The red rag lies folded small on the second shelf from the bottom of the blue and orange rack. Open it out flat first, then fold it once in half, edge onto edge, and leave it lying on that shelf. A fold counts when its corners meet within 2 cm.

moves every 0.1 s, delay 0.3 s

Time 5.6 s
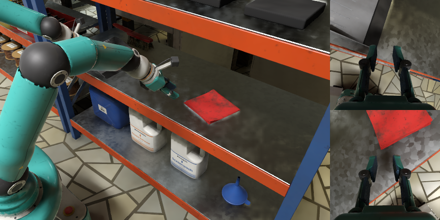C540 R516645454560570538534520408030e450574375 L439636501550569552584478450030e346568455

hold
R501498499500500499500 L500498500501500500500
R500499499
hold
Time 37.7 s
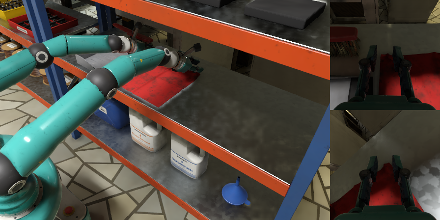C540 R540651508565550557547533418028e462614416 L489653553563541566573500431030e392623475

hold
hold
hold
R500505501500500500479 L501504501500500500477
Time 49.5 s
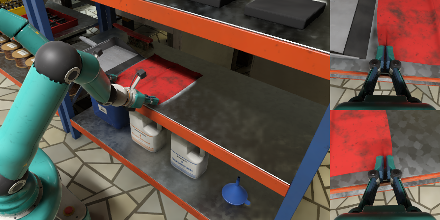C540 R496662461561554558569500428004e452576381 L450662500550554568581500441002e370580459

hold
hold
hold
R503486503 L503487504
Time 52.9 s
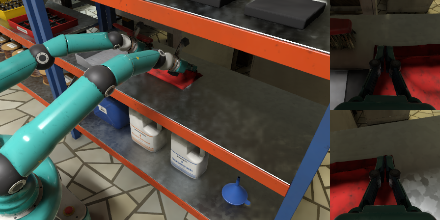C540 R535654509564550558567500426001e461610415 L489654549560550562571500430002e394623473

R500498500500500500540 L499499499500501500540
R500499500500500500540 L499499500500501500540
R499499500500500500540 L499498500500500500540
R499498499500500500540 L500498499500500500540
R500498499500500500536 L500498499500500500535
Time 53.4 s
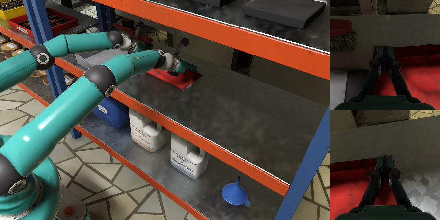C540 R535654509564550558567500426001e461611415 L489654549561550561571500429002e394623474

hold
L500498500
hold
R499498500
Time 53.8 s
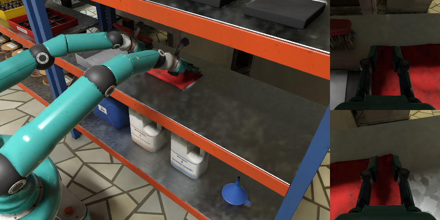C540 R535654509564550558567500426040e461611415 L489654549561550561571500430042e394623474

hold
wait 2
R498501504501501499463 L505501497504498496463
R496505507501502499500 L511503495507498493500
R500508507 L511507497505499495500
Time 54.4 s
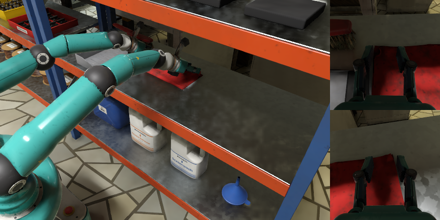C540 R535654509564550558567500426045e461611415 L489654549561551561571500430045e394624474

R507508504 L506510503503499497500
R511508501 L501509508
R511506500501500499500 L496507511
R511504500 L494504511
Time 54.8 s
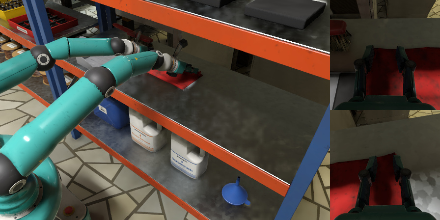C540 R534657512565549558566500425024e460613417 L493656548562543566572500431038e395625473

R510505500500500500500 L495505509
R509505500 L496506509
R506504500 L496505508
R504502500 L497503504
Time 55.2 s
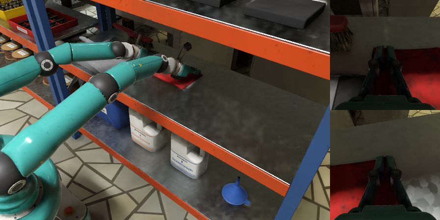C540 R540661512566549558566500425005e462622420 L492661553563541566573500431005e395632474

hold
R501502499
hold
R500500499 L499501500
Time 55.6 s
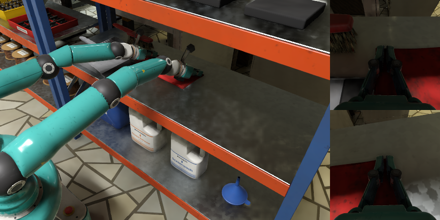C540 R542662513565548558566500425005e462626421 L490662555563540567573500431005e395634475

R499493497 L498494498
R497485495 L496486496
R491478490 L492478490
R485477486 L489476483
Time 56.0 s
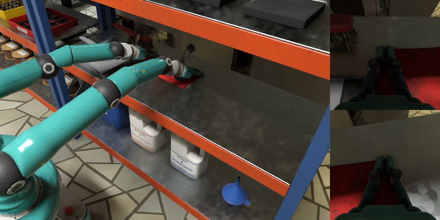C540 R542662512565549558566500425005e462624420 L490662555563540567573500431005e395633475

R480478481 L485478478
R479482480 L483482477
R486489487 L489488484
R495496495 L496495493
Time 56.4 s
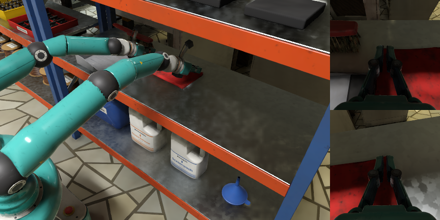C540 R538654508566548558566500425005e462608413 L487654550563541567573500431005e389614475

hold
hold
hold
hold
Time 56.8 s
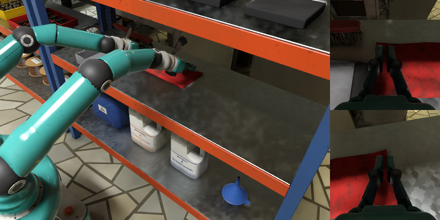C540 R533651503566549558566500425005e461602409 L483651545562541566573500431005e385607474

R491492488502500498540 L490493489500499499540
R481486476503499496540 L480486477501498499540
R474480470504498496540 L474479469502498499540
R472482468504499496540 L473482466501498499540
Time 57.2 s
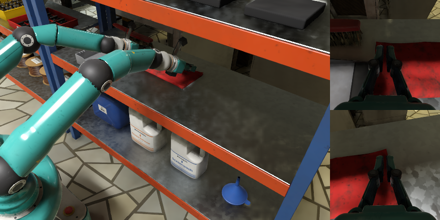C540 R533650503566548558566500425005e460600407 L483651544562541567573500432005e384604473

R471482466503499496534 L471483465501497499540
R471481464503499497500 L470481464501497499537
R471483464502499498500 L470483464501498499500
R471485464501499498500 L470485464
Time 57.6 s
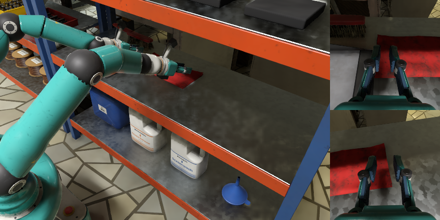C540 R522643489567541562568500426046e456585393 L472644531561538569575500434030e374588467

R471485464501499499500 L469485464501499500500
R470485464501499499500 L469484464501499500500
R470485464501499499500 L470485464501499499500
R471485463 L470485464
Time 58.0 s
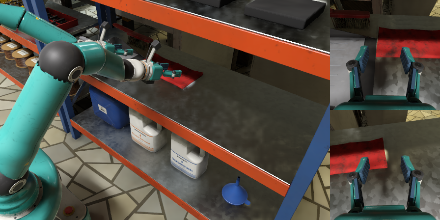C540 R509637474567536564569500428060e449574378 L459637515560536571576500435060e363576460

R478489471500499500500 L477488473501499500500
R490494486 L488494487
R499499498
hold
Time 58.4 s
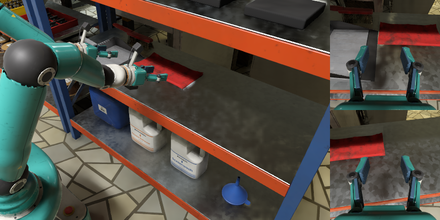C540 R497631458567534566570500429060e441568363 L447631499560534572577500436060e352569452

hold
hold
hold
hold
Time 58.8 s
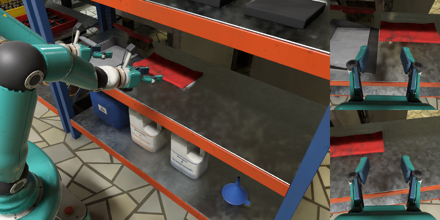C540 R495630456566534566571500429060e441567362 L445630498560534573577500437060e352568452

hold
hold
hold
hold
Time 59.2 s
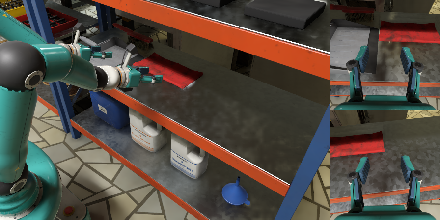C540 R496630456566535566571500429060e441567362 L445630498560534573577500437060e352568452

hold
hold
hold
hold
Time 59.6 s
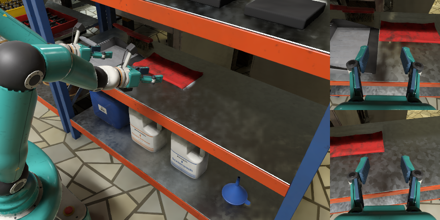C540 R496630456566535566571500429060e441567362 L445630498560534573577500437060e352568452

done
